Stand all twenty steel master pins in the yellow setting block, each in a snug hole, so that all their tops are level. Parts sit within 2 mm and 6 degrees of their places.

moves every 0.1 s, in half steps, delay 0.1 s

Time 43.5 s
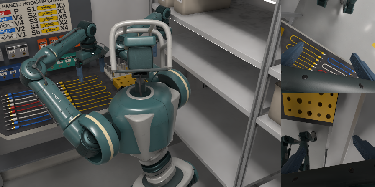C532 R524673618500600500566500575110e473641568 L442665539500600500434500425110e403626477

hold
B500501499
B501503497
B501506494
B501510492
B502513489
B503516486
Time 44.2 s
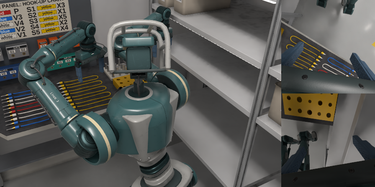C532 R524673616500600500568500574110e472641567 L441665539500600500433500426110e401626477

B503519483
B504522481
B505524478
B505526476
B505529474
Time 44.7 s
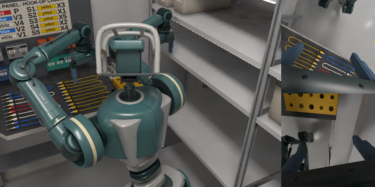C532 R525673608500600500572500569110e470641562 L436665536500600500428500431110e393626477

B505531473
B506533471
B507534470
B507535468
B507536467
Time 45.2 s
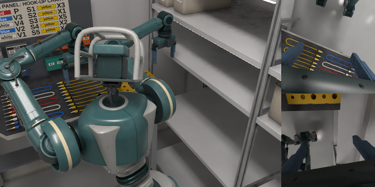C532 R525673594500600500579500561110e465641554 L429665532500600500421500439110e379626478

B507538466
B507539466
B507539465
B507538465
B507538466
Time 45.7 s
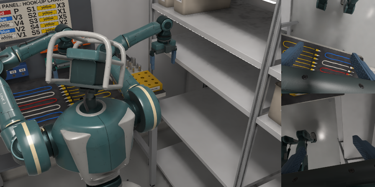C532 R523673578500600500587500550110e459641546 L420665528500600500413500450110e364626482

B507538466
B507537467
B507536468
B507535469
B507534470
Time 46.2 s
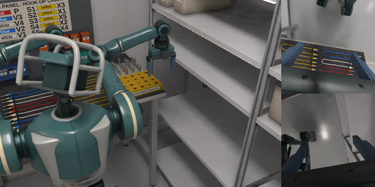C532 R519673562500600500592500538110e451641539 L411665526500600500408500461110e349626487

B506532471
B505530473
B505528475
B505525477
B504523479
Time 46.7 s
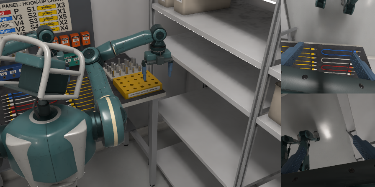C532 R514673549500600500596500528110e444641533 L403665525500600500404500472110e337626493

B503520482
B503517485
B503514487
B502512490
B501509493
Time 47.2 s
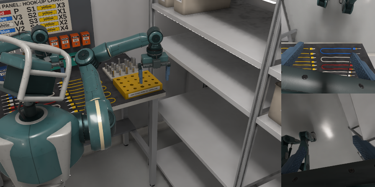C532 R511673542500600500598500522110e440641530 L398665525500600500402500478110e330626498

B500505495
B500502497
B502500495
B506499489
B510498479
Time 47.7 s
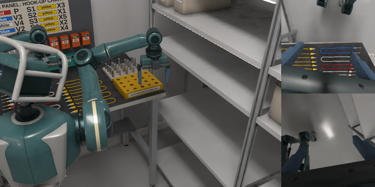C532 R510673539500600500598500520110e439641530 L397665525500600500402500480110e329626499

B514497470
B518496462
B521495454
B524494447
B527493441
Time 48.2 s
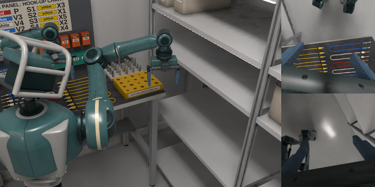C532 R522673534500600500600500508110e451641533 L408665534500600500400500492110e337626516

B530492436
B532491430
B534491426
B535490423
B536490421
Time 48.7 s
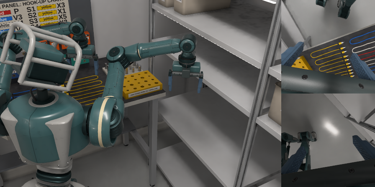C532 R545673519500600500598500482110e476641536 L435665548500600500402500517110e362626548

B536489419
B537489419
B537490420
B536490421
B534490423
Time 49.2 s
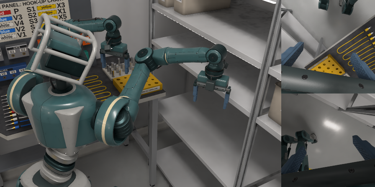C532 R567673493500600500588500453110e506641531 L470665554500600500411500547110e401626577

B533491427
B531492432
B529493437
B526493442
B523494449
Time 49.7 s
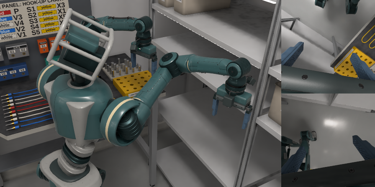C532 R578673466500600500573500431110e529641518 L502665551500600500427500569110e441626591

B520495456
B517496464
B513497472
B509498481
B504499490
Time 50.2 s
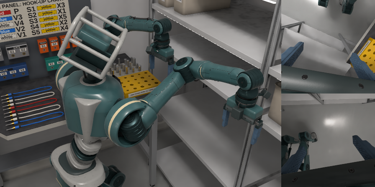C532 R582673449500600500561500421110e541641508 L519665545500600500439500579110e466626594

hold
hold
hold
hold
hold
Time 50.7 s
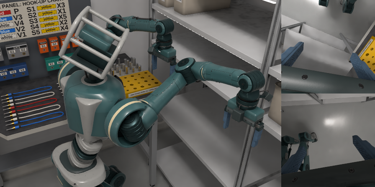C532 R581673447500600500559500420110e543641507 L521665544500600500440500580110e468626594

R500492500e500492500 L500492500e500492500
R500478500e500478500 L500478500e500478500
R500464500e500464500 L500464500e500464500
R500454500e501456498 L500454500e501456498
R500448500e499452498 L500448500e499454498
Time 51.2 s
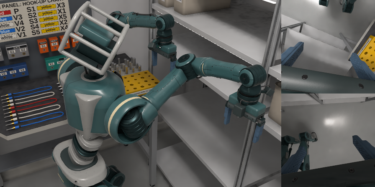C532 R581667447500600500559500420110e543637507 L521659544500600500440500580110e468622594

R498450499e499454498 L500450500e499456498
R498458499e501460498 L500458500e500460500
R500462500e502462501 L500464500e502462501
R502460501e500460500 L500462500e500460500
R500462500e500460500 L500460500e500460500
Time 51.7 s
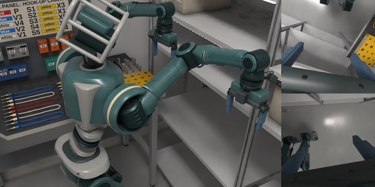C532 R581655447500600500559500420110e542625507 L521646544500600500441500580110e468610594

R500462500e500460500 L500462500e500460500
R500468500e501464502 L500468500e501462502
R500482500e501474502 L500482500e501474504
hold
hold
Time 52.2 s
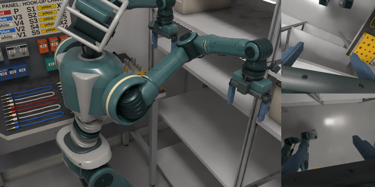C532 R581647447500600500559500419110e543615507 L521639544500600500441500580110e468600594

L500498500
hold
R500498500
L496504507500506500500
L493510519502516499500
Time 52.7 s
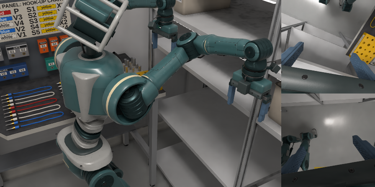C532 R581647447500600500559500420110e542615507 L521639544500600500441500581110e468600595

L484520539504528499500
L474532561508540500500
L467542578510552501500
L463548585512562501500e454540566
L462550587514568502500e447536560
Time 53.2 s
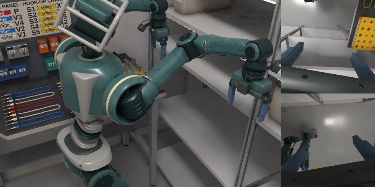C532 R581647447500600500559500420110e543615507 L514647559501600506474494596110e463606605

L462546587513572504500e435522552
L462544587515572506500e434524548
L462544587517572507500e437536546
L462548587516570509500e438544542
L463546585516570511500e435546537
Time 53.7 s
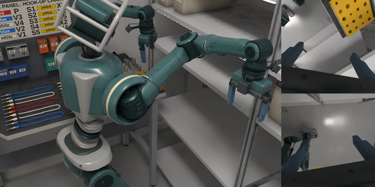C532 R581647447500600500559500420110e543615507 L504660583505598518540482590110e446615620

L463546585517570513500e433542530
L463548583519570514500e433540524
L463550583518570516500e427538521
L461550583518568518500
L461546584520568518500
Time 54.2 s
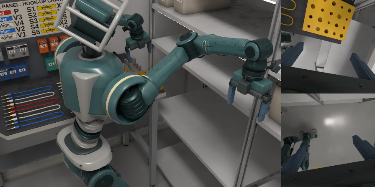C532 R581647447500600500559500420110e543615507 L493674606508595529588480542110e426627628

L463544585519568520500
L464542579519562520500
L467538572518554518500
L473530559514544515500
L482518541509532511500
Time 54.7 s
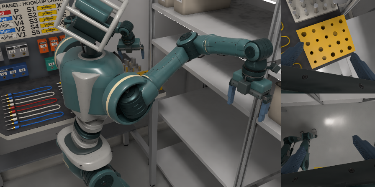C532 R581647447500600500559500420110e543615507 L483685627511591539599495485110e407637628

L492508521506518508500
L498502508
L499500502
hold
hold
L494498513500498500500
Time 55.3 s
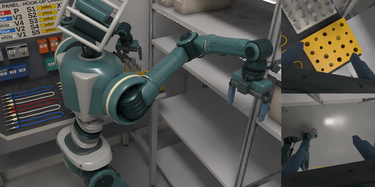C532 R581647447500600500559500420110e543615507 L481687631511591541596500473110e402639628

L487496532500496500500
L475494557500492500500
L468494576500490500500
L460494588500490500500
L456494593500490500500
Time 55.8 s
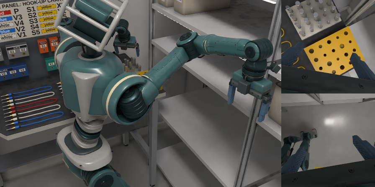C532 R581647447500600500559500420110e543615507 L476686643509591541598500478110e396640626

L456496595500488500500
L456496593500488500500
L461494584502488501500
L467492570502490499500
L475494549502492499500
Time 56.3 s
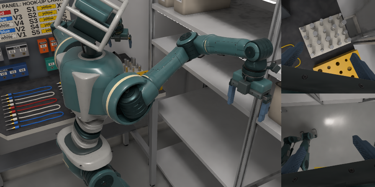C532 R581647447500600500559500420110e543615507 L464685668505591542599500489110e390642624

L484496533500494500500
L493498517
hold
hold
hold
